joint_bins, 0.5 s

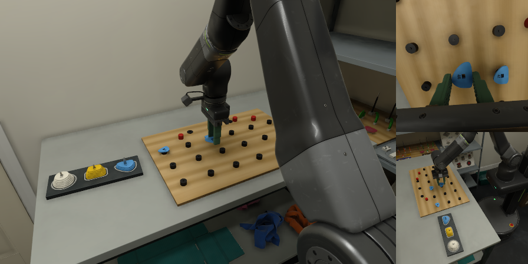R joints -2 46 81 0 52 -86, 596 -49 76, 0 0 -100, 100 -3 0, 34. Torso joints 447. Base. Camera -32 250 519, 80 -31 -52, -37 -93 -2

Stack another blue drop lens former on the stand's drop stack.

89 133 115 129 136 165 67 128 128 128 128
